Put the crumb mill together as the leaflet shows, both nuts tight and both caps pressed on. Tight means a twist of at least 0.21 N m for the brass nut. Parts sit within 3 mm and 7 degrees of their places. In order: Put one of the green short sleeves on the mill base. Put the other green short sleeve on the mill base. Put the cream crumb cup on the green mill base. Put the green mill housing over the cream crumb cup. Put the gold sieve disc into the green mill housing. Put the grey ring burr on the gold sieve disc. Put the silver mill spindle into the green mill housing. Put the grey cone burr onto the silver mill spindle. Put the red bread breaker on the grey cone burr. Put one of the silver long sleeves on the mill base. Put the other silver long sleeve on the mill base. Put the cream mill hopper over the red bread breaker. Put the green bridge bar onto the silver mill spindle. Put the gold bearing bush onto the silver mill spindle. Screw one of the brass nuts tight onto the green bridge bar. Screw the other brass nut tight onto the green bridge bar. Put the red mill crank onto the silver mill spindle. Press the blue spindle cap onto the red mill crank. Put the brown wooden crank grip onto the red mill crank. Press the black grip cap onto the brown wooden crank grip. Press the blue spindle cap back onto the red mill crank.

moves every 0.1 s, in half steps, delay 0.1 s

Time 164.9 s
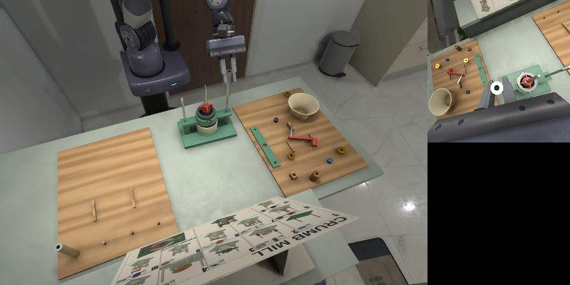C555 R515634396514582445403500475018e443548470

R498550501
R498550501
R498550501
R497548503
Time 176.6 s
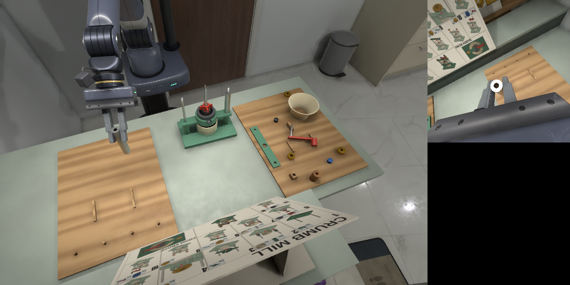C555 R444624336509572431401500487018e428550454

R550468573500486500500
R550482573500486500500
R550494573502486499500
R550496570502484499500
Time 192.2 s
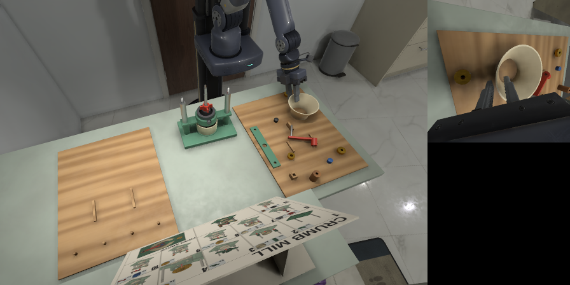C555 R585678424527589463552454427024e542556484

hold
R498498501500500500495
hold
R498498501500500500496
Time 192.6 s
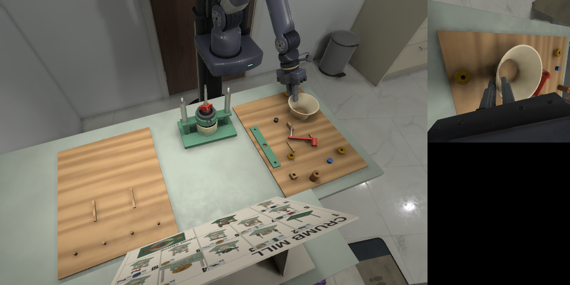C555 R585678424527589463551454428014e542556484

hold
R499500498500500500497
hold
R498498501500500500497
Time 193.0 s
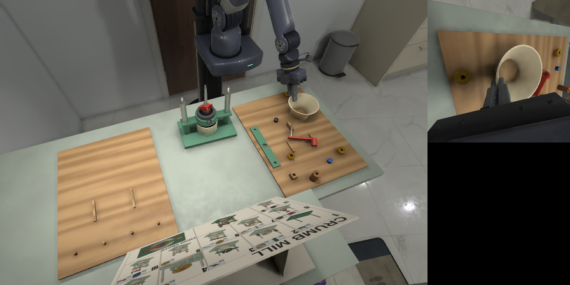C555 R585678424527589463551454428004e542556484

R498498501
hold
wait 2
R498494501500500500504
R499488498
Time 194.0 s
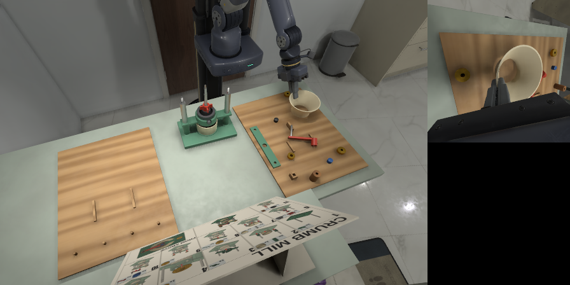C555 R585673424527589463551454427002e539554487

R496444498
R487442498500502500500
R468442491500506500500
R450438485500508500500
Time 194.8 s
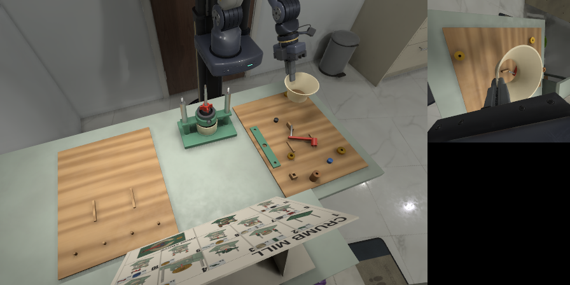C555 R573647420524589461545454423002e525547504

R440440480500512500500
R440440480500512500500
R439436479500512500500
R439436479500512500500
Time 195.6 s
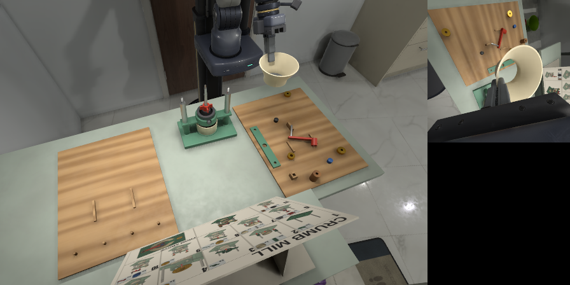C555 R546620410516589457531454417002e518546515

R427480486498514501500
R426494490498516501500
R424502495500514500500
R424502495501514502500
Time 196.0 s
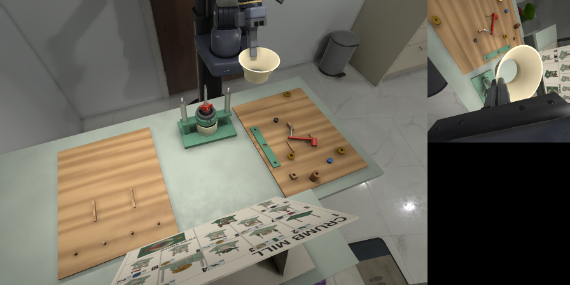C555 R530615407512589456522454414002e518546516

R424500495501514502500
R424500495500514500500
R421500494500514500500
R421500494500516503500
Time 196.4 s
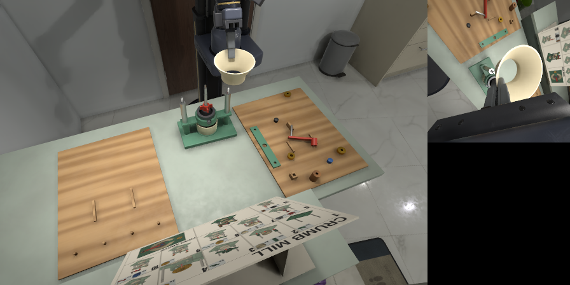C555 R514615406507589455513455412002e517546515

R427502495500514503500
R438506496500510500500
R459514498500508500500
R482524500
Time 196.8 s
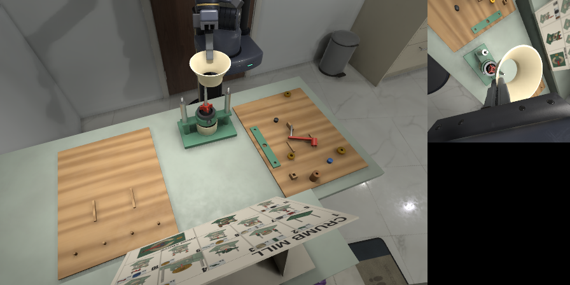C555 R496616405502589455504455411002e516546511

R496530501
R497534500
R498536501
R498538501
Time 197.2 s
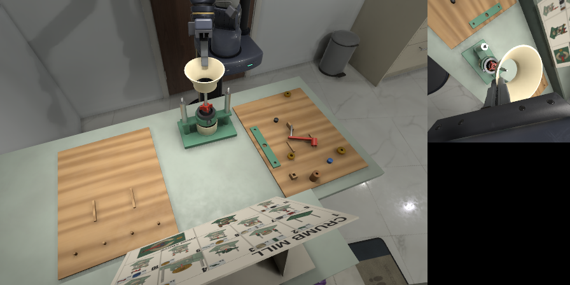C555 R495622405501589455503455411002e515546510

R500540500
R502540499
R503540500
R501540502
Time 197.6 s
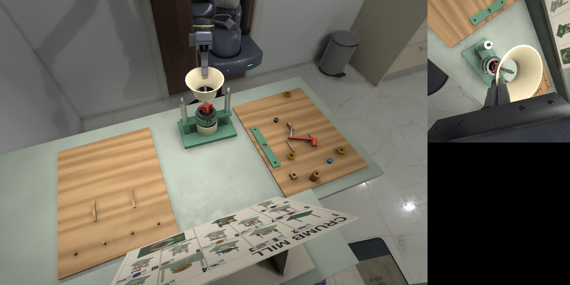C555 R495632405501589455503455411002e514547506

R500538500
R500534500
R501522502
R500508503
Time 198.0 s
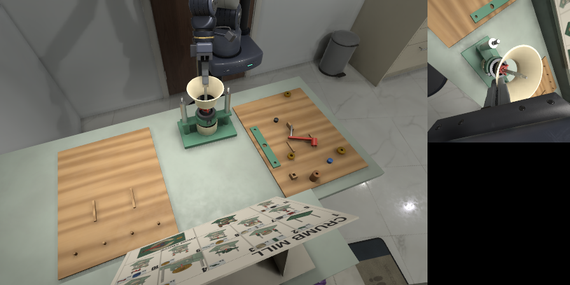C555 R495640405502589455503455411002e514547503

R498502501
hold
hold
hold
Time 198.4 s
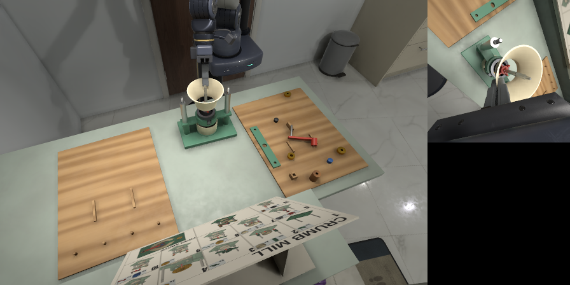C555 R495641405502589455503455411002e513547502

R500500500
R500504500
R501512502
R501518502
R498522501
R498524501
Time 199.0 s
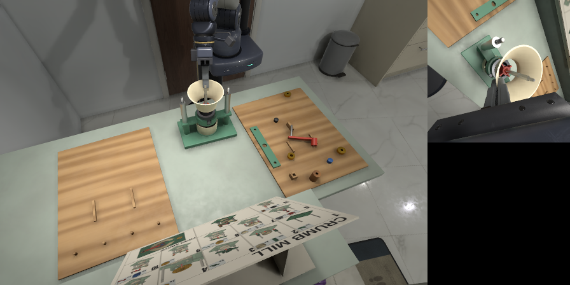C555 R496644405501589455503455411002e513548500

R498524501
R498520501
R498516501
R500514500
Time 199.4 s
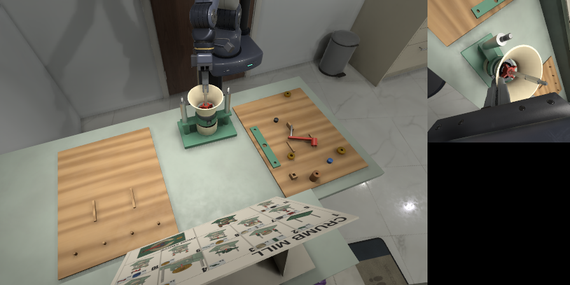C555 R495649405502589455503455411002e512548498

R500512500
R500510500
R500510500
R500510500
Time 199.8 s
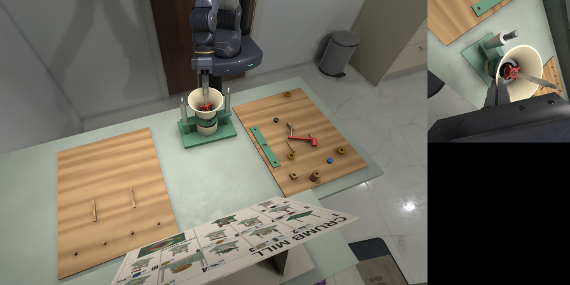C555 R495652405502589455503455411002e512549496

R500508500
R500508500
hold
R498502501
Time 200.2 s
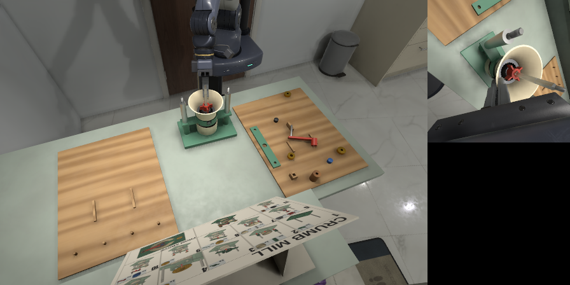C555 R495654405502589455503455411002e511549495

hold
hold
hold
R500500500500500500516
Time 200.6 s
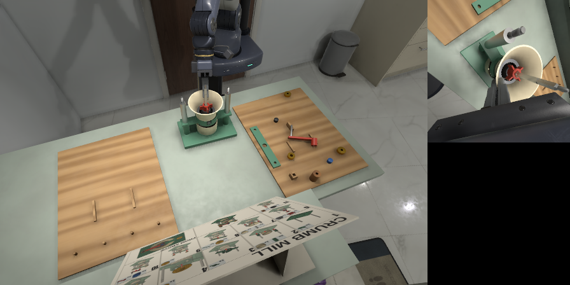C555 R495655405502589455503455411002e511549494

hold
hold
hold
hold
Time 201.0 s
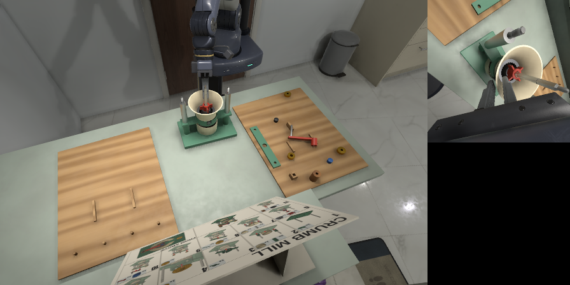C555 R495655405502589455503455411018e511549494

hold
R500496503
R500492506
R499482511
R497470515
R499464520
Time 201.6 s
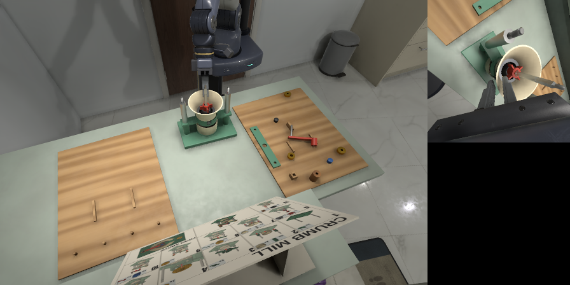C555 R495653406502589455503455411018e512548497

R500460521500502500504
R504460520503506497500
R510464518505510496500
R516472513506514492500
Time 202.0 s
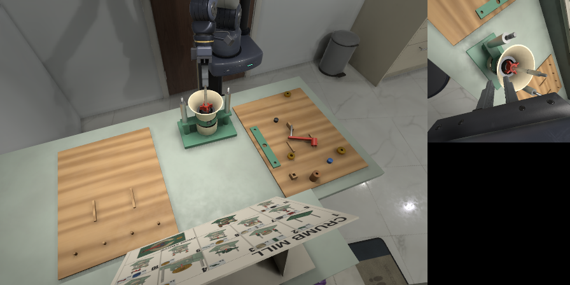C555 R496643411501590456500456410022e515546507

R519476510508518491500
R521478506509522489500
R524476506509522489505
R522476507509522489500
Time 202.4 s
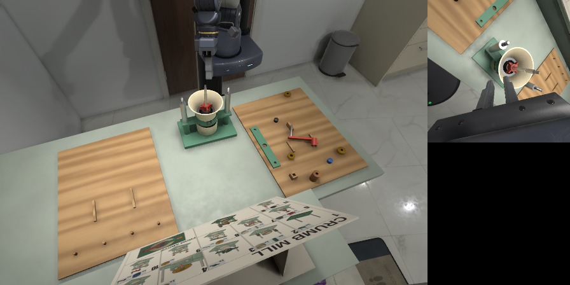C555 R499639412501592460486461409022e515546509

R523476509509522489505
R524476506508522491500
R525478505508520491500
R529486496508520491500
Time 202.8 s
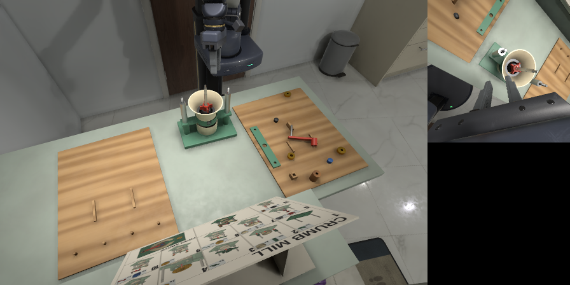C555 R505633414502594466468468411030e516546511

R532496488509518492505
R535504480508518493500
R539508477508518493500
R540508476509518495500
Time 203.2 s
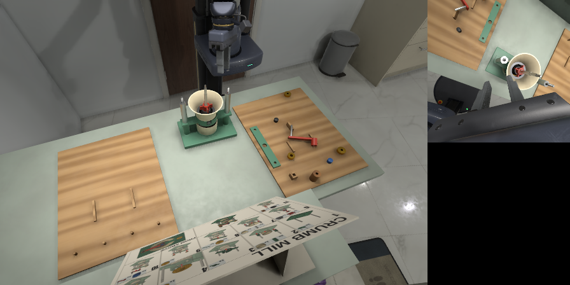C555 R513632411503596472451477416035e517547505

R540510476507518496505
R539512477507518496500
R538510480509520495500
R540510479507520496500
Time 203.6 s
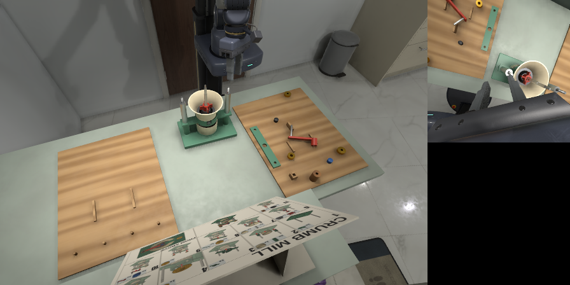C555 R521634406502597477441483421040e518548499

R540510479507518496505
R540510476507518496500
R539510474507520496500
R540510476507520496500
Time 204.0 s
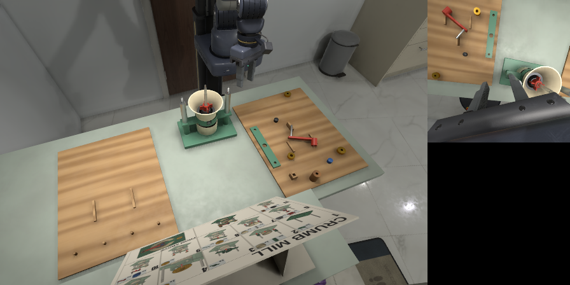C555 R530637401502599483429489430045e520550490

R539510477507520496505
R537512476507520496500
R534518476507520496500
R528532471507518496500
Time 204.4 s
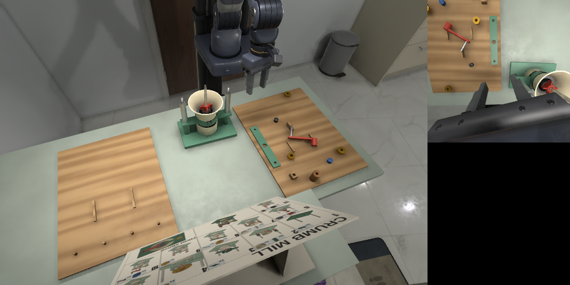C555 R538639396502599489419495442050e524554481

R521548463507516499500
R518562460506512500500
R516570460504510502500
R516572460503512500500
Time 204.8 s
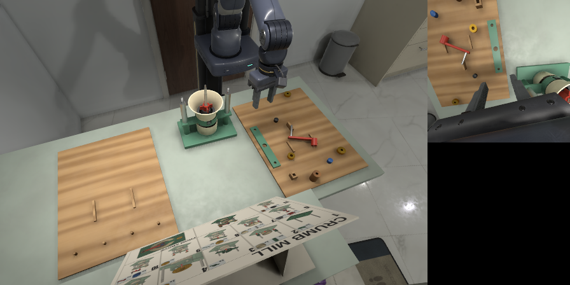C555 R544649388502600494412499452050e527561469

R517574459504512499500
R516572457506510500500
R514570458504510502500
R511562470503508500500
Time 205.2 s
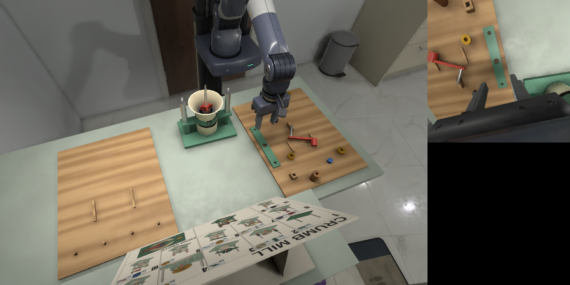C555 R548666378501600498408500460050e531572455

R507552481500506500500
R504540489
R502534496500500500503
R500530500
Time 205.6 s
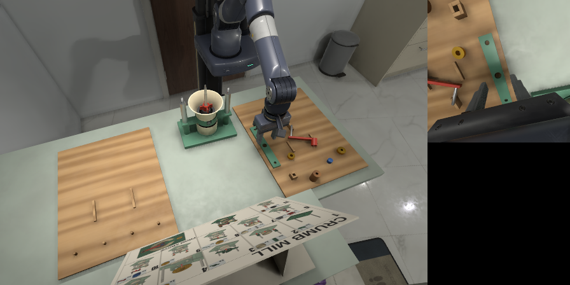C555 R550678373500600500407500464050e533581447

R500530500499500498496
R500528500
R498524501
R498514501
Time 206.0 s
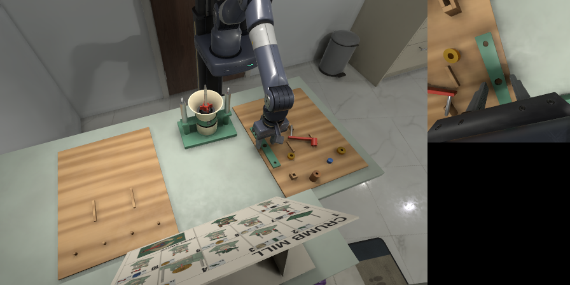C555 R550686372500600500407500464049e534585444

R500508503
hold
hold
hold
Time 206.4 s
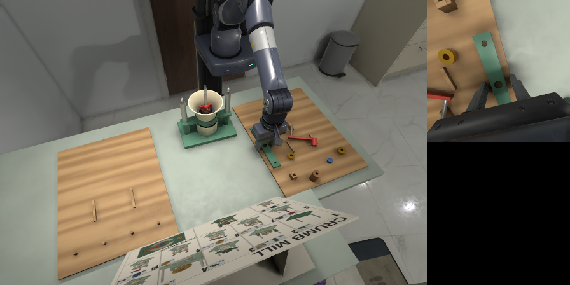C555 R550688373500600500407500464049e534586444

hold
hold
R500498503
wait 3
R498498501500500500493
hold
hold
R498498501500500500493
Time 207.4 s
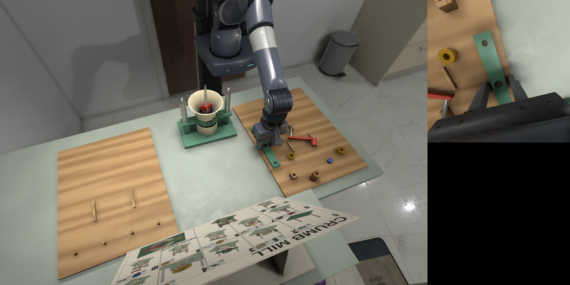C555 R550687373500600500407500464042e534585444

hold
R498498501500500500493
hold
R500500503500500500493
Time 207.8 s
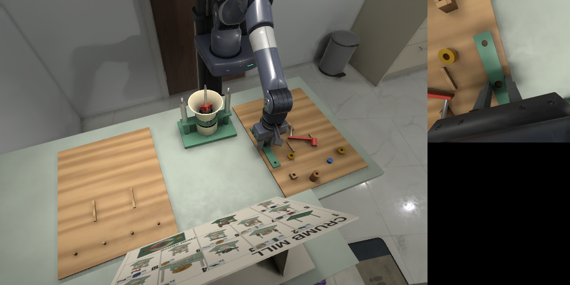C555 R550687373500600500407500464030e534585444

hold
hold
R498500501500500500504
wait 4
R501496502
R501490502
R500472503
R498456501
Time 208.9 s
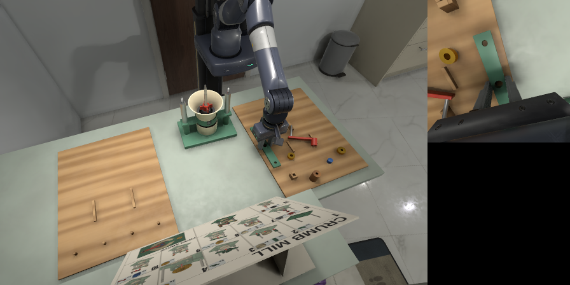C555 R550687373500600500407500464030e534585444

R498446501
R498444501
R496442501500494500500
R491444505500486500500
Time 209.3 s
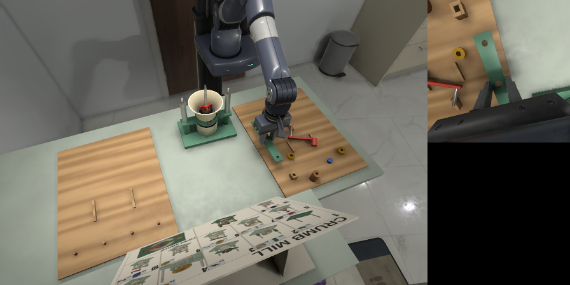C555 R550675373500600500407500464030e533580448

R485446507500480500500
R482450507500476500500
R481450509500474500500
R482450510500472500500
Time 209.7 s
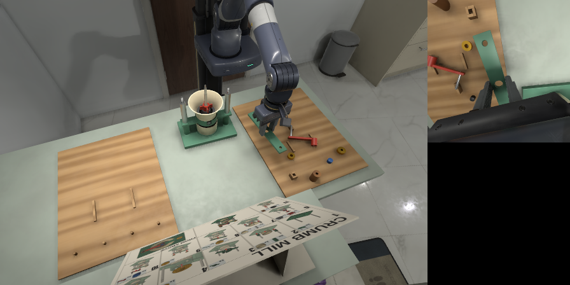C555 R548665374500600500413500451030e531576451

R482448510500472500500
R481448509500474500500
R481448509500474500500
R482448510500472500500
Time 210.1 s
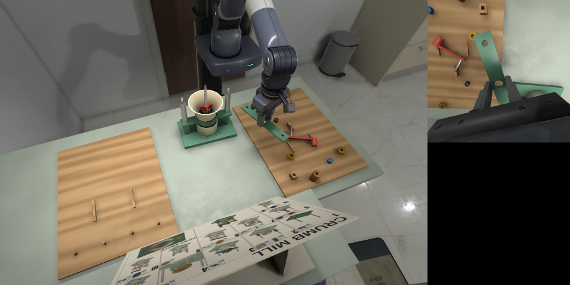C555 R544654376500600500425500434030e529571456

R482448510500472500500
R481448509500474500500
R481448509500474500500
R482448510500472500500
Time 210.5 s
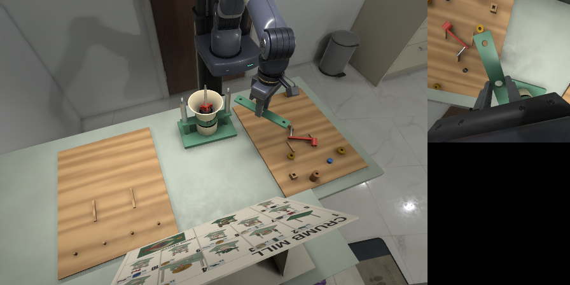C555 R540643377500600500440500420030e527567459

R482450510500472500500
R481452509500474500500
R478454508500474500500
R475462511500474500500
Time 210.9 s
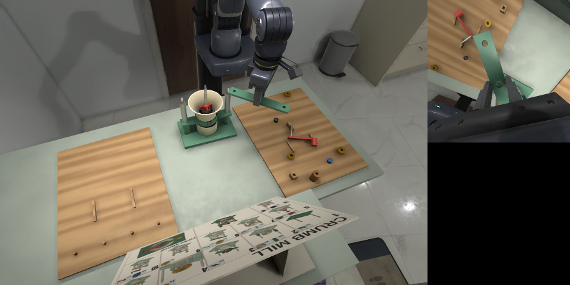C555 R536632379501600500458500409030e525565462

R468474512498476501500
R461486516498478501500
R456494517500480500500
R453496516500480500500
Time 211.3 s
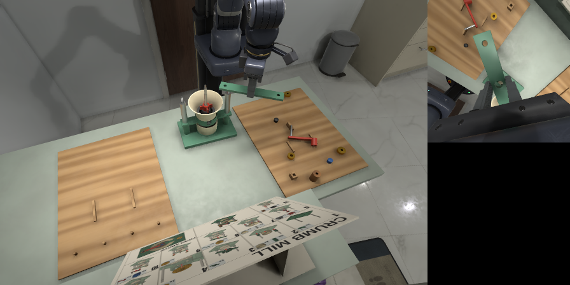C555 R529626381500600499476499403030e522562466

R455498518500478500500
R458500518500478500500
R458498518500480500500
R455498518501480502500
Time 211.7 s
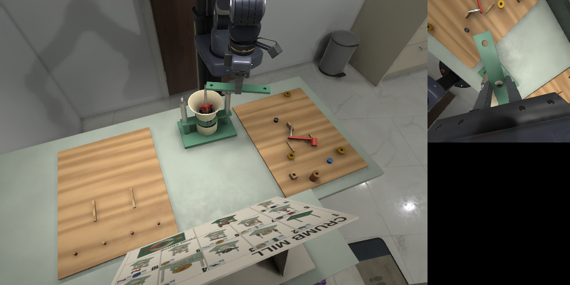C555 R518626385501600500495500400030e517559470

R455498518500480500500
R453498516498480501500
R455498518498480501500
R456498520500480500500
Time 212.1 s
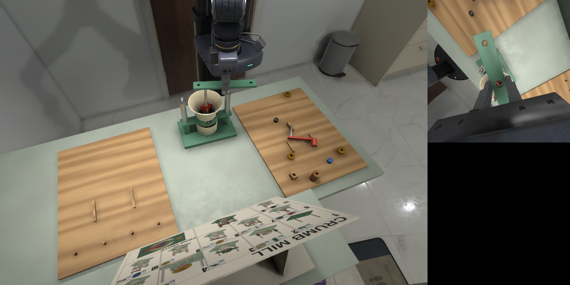C555 R508626388500600499510499401030e514557473

R456498520500480500500
R455498518500480500500
R461500516500484500500
R472506514500488500500
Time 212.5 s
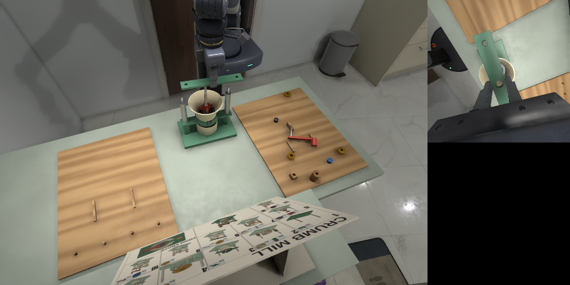C555 R500626392501600499524499403030e511556475

R484512509500492500500
R493516504
R498520501
R500520500
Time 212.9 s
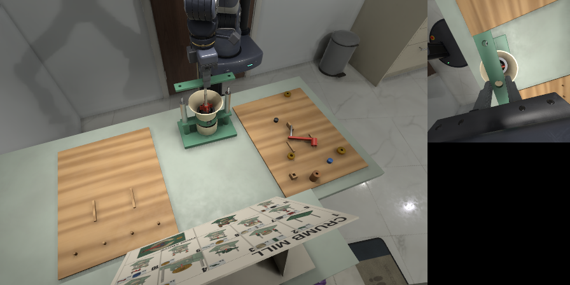C555 R496629394501600500530499405030e510556476

R500518500
R500520500
R500520500
R501518502
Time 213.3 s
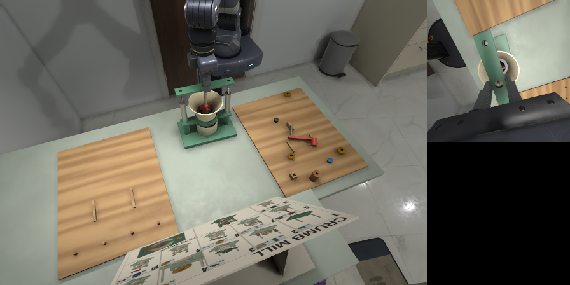C555 R496634393501600500530499405030e510557475

R501512502
hold
R500500503
hold
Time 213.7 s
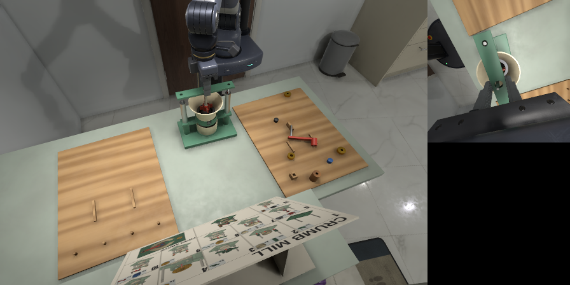C555 R496637393501600500530499405030e510557474

hold
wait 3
R500500503500500503500
hold
R500504503
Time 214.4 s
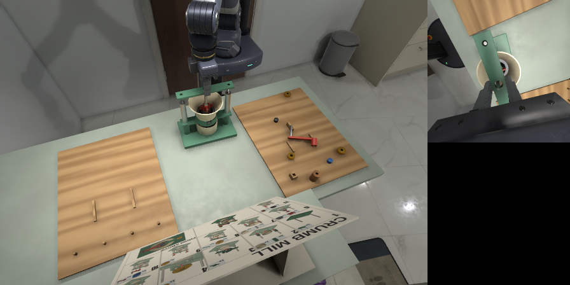C555 R496637393500600500530500405030e510557474

R497508503
R497510503
R500510503
R500510503
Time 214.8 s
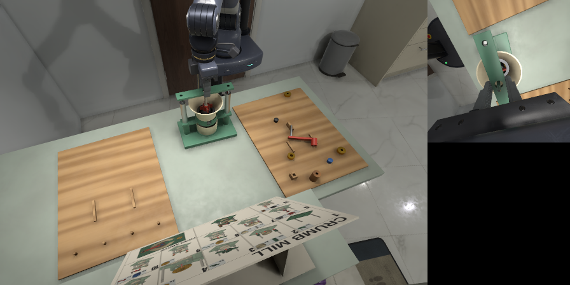C555 R495639394500600499530500405030e510557474

R500510500
R500510500
R501510502
R500510503
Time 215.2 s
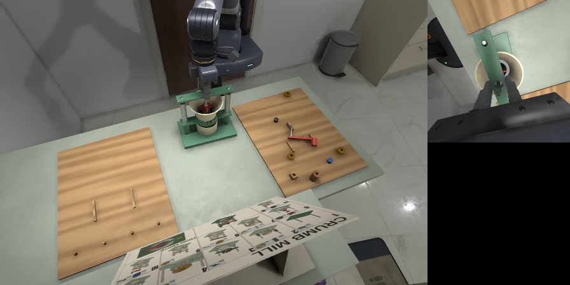C555 R496642394500600500530500405030e510558473

R498510501
hold
R498502501
hold
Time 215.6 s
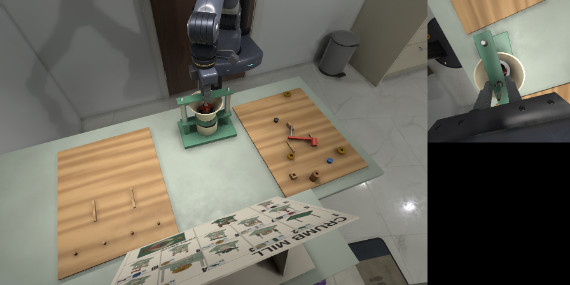C555 R496644394500600500530500405030e510558473

hold
hold
R500498500500500500515
hold
hold
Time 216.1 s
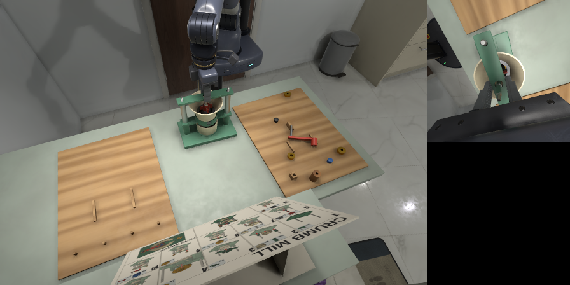C555 R496644394500600500530500405030e510558473

R500500503
hold
hold
hold
